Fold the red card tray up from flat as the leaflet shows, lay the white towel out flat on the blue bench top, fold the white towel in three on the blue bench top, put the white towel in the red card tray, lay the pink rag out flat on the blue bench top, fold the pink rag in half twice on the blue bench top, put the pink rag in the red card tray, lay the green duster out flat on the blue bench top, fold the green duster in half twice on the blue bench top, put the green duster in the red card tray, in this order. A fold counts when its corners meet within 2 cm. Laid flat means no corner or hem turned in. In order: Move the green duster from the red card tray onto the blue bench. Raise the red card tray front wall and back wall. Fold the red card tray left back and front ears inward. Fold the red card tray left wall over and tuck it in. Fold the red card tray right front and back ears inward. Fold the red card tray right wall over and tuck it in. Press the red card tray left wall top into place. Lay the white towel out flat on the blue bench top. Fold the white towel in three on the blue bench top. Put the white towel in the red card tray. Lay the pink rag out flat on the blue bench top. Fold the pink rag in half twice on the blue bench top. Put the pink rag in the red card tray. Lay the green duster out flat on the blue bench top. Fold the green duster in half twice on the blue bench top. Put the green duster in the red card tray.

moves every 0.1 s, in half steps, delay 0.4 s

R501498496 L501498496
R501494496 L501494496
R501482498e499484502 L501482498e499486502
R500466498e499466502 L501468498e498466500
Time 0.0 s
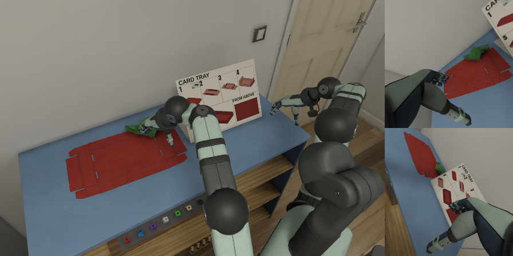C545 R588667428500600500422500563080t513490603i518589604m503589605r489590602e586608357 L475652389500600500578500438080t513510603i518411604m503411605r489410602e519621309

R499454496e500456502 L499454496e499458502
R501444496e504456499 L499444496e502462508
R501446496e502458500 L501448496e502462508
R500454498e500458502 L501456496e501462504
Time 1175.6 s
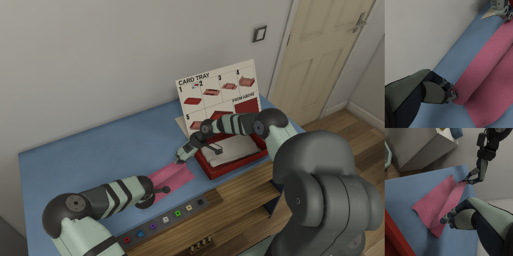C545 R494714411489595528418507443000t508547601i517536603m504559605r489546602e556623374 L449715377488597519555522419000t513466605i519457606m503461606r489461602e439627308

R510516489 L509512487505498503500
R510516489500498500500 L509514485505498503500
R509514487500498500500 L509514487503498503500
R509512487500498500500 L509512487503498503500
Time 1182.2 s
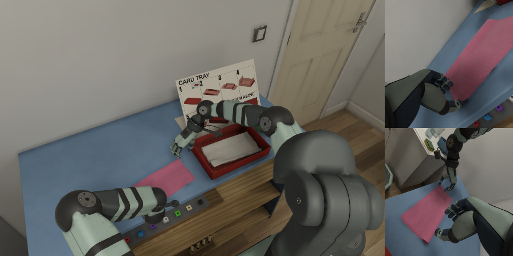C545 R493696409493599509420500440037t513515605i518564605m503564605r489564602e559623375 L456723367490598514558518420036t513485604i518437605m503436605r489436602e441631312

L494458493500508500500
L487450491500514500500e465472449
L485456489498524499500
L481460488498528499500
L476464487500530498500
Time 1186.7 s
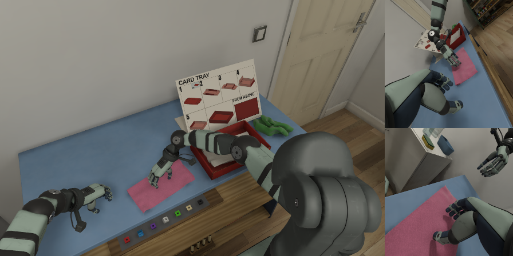C545 R471723392497600498423497437050t512508605i518571605m503571605r489571602e542648372 L428696352505600508447509416037t513486604i518436605m503436605r489436602e420626263

R504496499
hold
hold
R505498497
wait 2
R504504499
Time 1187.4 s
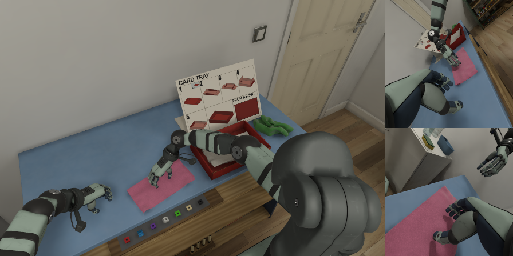C545 R471722393497600498423497437050t512508605i518571605m503571605r489571602e542648372 L428696352505600508447509416037t513486604i518436605m503436605r489436602e420626263

R502508500
R501510498501498498500
R503510497
R505512497501500498500
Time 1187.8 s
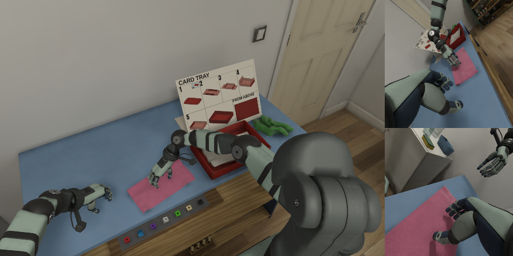C545 R471723393497600498423497437050t512508605i518571605m503571605r489571602e543648372 L428696352505600508447509416037t513486604i518436605m503436605r489436602e420626263

R506510499
R505506497
hold
hold
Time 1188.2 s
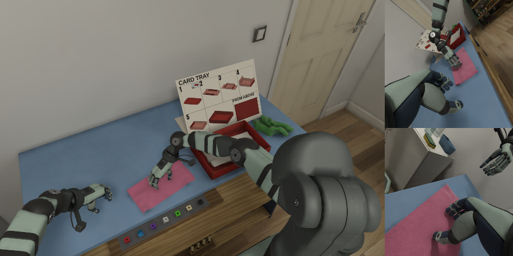C545 R471725393499600499423499436050t512508605i518571605m503571605r489571602e542651371 L428696352505600508447509416037t513486604i518436605m503436605r489436602e420626263

Rt500502500i500498500m500498500r500498500
Rt501504500m500499500r500496500
Rt501512499i500494500m500496500r500494500
Rt502520497i500490499m500494499
Rt501521496i499488498m500493498r500496500
Rt501516497i499489499m500492499r500494500
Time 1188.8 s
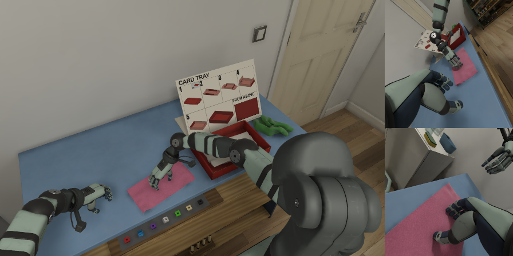C545 R471726393499600499423499436049t512508605i518570605m503570605r489570602e541651371 L428696352505600508447509416037t513486604i518436605m503436605r489436602e420626263

Rt500506499i500494499m500494500r500493500
R504498499t500499501i500498500r500493500
Rt499484503i501507501m500502501r500502500
hold
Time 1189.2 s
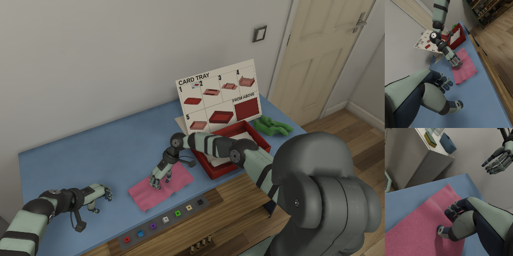C545 R471726392499600499423499436021t514528602i517559604m503564604r489564602e541651371 L428696352505600508447509416037t513486604i518436605m503436605r489436602e420626263

Rr500505500
hold
Rt500500501i500499500m500499500r500498500
Rt500505500r500495500
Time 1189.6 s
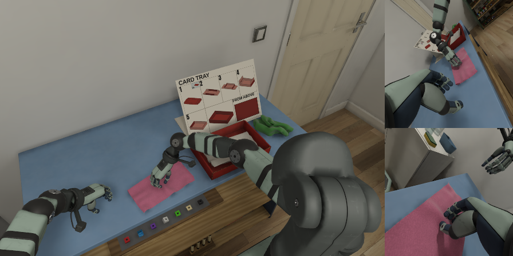C545 R471726393499600499423499436022t513524603i518558605m503560605r489560602e541652371 L428696352505600508447509416037t513486604i518436605m503436605r489436602e420626263

Rt501512498i499494499m500497499r500494500
Rt501519495i499491498m500495499
Rt500499500i500500501m500499500r500499500
Rt499494502i500503501m500501501
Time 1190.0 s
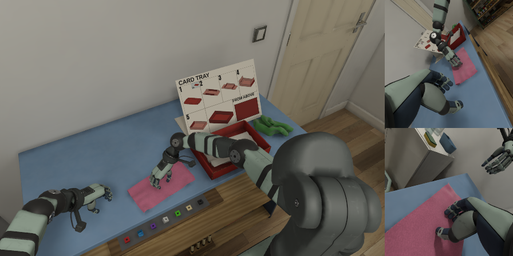C545 R471726393499600499423499436030t513518604i518561605m503561605r489561602e541652371 L428696352505600508447509416037t513486604i518436605m503436605r489436602e420626263

Rt500498501i500500501m500500501r500497500
Rt501510497i500494498m500497499
Rt501516495i500491498m500495499
Rt501515495i500491497m500495498r500498500
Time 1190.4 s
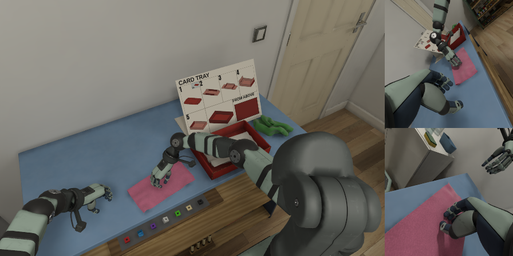C545 R471726393499600499423499436020t513525603i517557605m503559605r489557602e541652371 L428696352505600508447509416037t513486604i518436605m503436605r489436602e420626263

Ri500494499m500496499r500498500
Rt499486504i500505502m500501501r500501500
Rt499488505m500503502r501500500
Rt499495503i500501501m500501501r500497500
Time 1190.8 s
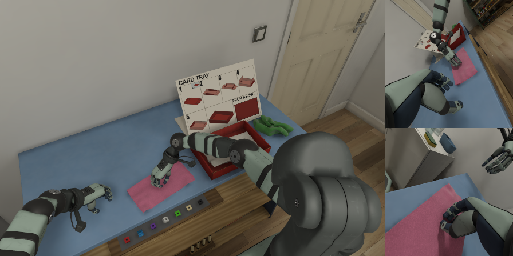C545 R471727393499600499423499436002t514538600i517550603m503555604r489554602e541652371 L428696352505600508447509416037t513486604i518436605m503436605r489436602e420626263

Rt499496502i500500501m500498501r500499500
Rt500501500m500499500r500498500
Rt501508498i500496499m500497499r500497500
Rt501514495i500493497m500496498r500496500
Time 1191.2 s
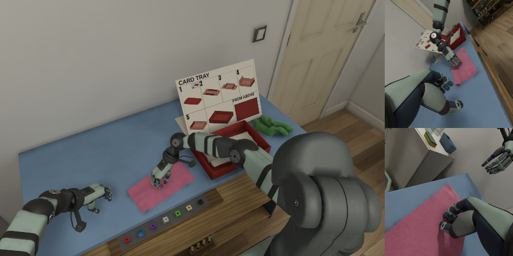C545 R471726393499600499423499436012t513529603i517553605m503556605r490553602e541652371 L428696352505600508447509416037t513486604i518436605m503436605r489436602e420626263

Rm500496499
Rt501511496i500494498m500496499
Rt501508497
Rt499489504i500505502m500502502r500502500
Rt499490504i500501502m500499502r500499500
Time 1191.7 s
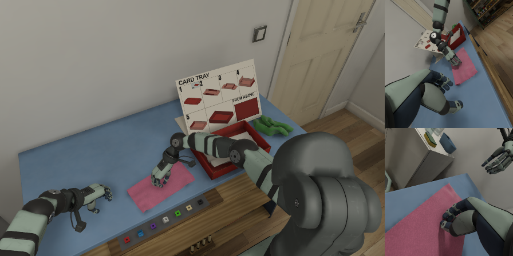C545 R471727393499600499423499436000t513538601i517548603m503552604r489549602e541652371 L428696352505600508447509416037t513486604i518436605m503436605r489436602e420626263

Ri500499501m500498501
Rt501501500i500499500m500499500r500497500
Rt502512497i500495498m500497499r500496500
Rt502519493i499491496m500496498
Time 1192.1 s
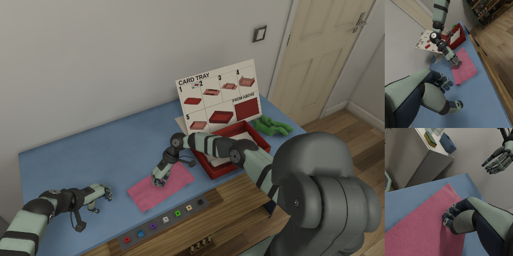C545 R471727393499600499423499436000t513537602i518549604m503550604r489549602e541652371 L428696352505600508447509416037t513486604i518436605m503436605r489436602e420626263

R503498497t502517493
Ri499492497m500497499
R503496497i500491497m500497499r500499500
Rt502508496i500493497m500498499
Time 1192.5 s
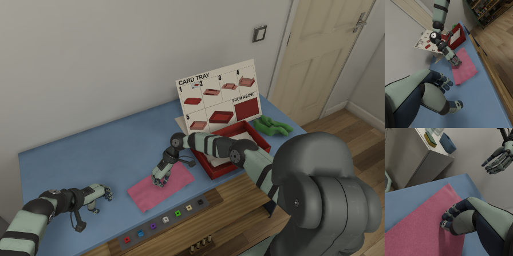C545 R471726393499600499423499436000t513538603i518547604m503548605r489546602e541652371 L428696352505600508447509416037t513486604i518436605m503436605r489436602e420626263

R503496497t500495503i501499501m500500501r500497500
Rt500497503i500497500m500497501r500495500
Rr500495500
Rt501499501i500494500m500496501r500500499
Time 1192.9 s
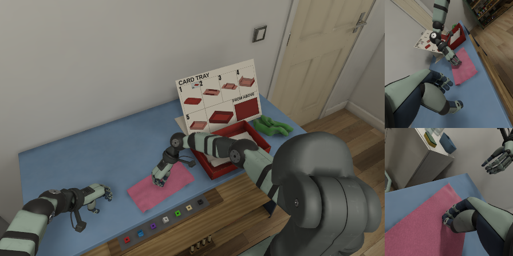C545 R471726393499600499423499436000t512542602i517547605m503546604r489544602e541651371 L428696352505600508447509416037t513486604i518436605m503436605r489436602e420626263

Rt501503500m500495500r500498500
Ri500494499m500494500
R503496497t500505499m500498499
R504488499t501515495i499490496m501495497
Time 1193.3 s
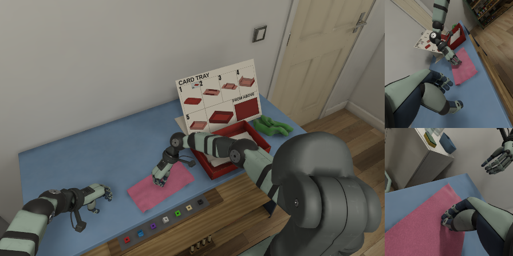C545 R471726393499600499423499436000t512537605i518546605m503544605r489539602e541651371 L428696352505600508447509416037t513486604i518436605m503436605r489436602e420626263

R506482499t502518494i498489496m501494497
R504484499t501507498i499498499m500502500r499508501
Rt501485501i500515501m500516501r498520502
R503502497t501473500i501523500m500525500r500529500
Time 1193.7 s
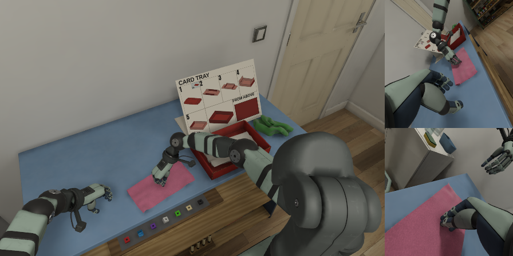C545 R471726393499600499423499436000t512536605i518543606m503541606r489538602e541651371 L428696352505600508447509416037t513486604i518436605m503436605r489436602e420626263

R505508497t501471500i501524500m499525501r500523500
R503512497t500479499i499517499m501514499r502512498
R504512499m501509499r501508499
R504510499t500496499
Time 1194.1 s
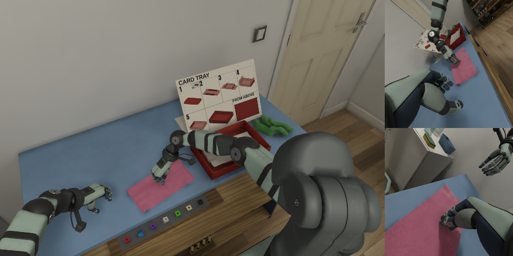C545 R471723393499600499423499436001t512534606i518549606m503548606r488550604e542650371 L428696352505600508447509416037t513486604i518436605m503436605r489436602e420626263

R504510499
hold
R505508497t499499500
Rm500502500
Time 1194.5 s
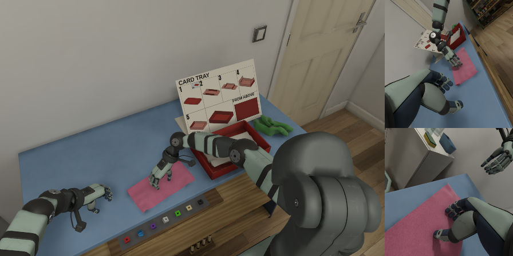C545 R471726393499600499423499436047t513509605i518570606m503568606r489569602e541652371 L428696352505600508447509416037t513486604i518436605m503436605r489436602e420626263

Rt499498500
Rt499501500i500499500m499500500r500498500 L502498500
Rt500502500r500499500
Rt500508500i500497500m500498500r500495500
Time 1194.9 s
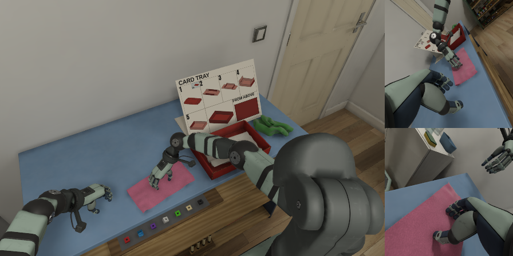C545 R471726393499600500423499436048t513509604i517570606m504570605r489571602e541653371 L428696352505600508447509416037t513486604i518436605m503436605r489436602e420626263

Rt500513499i500494500m500497500r500494500
Rt501519497i500490499m500495499
Rt502527494i500485498m500492499r500496500
Rt502519496m500492499r500495500
Rt500506499i500491499r500494500
Rt499497502m500495500r500492500
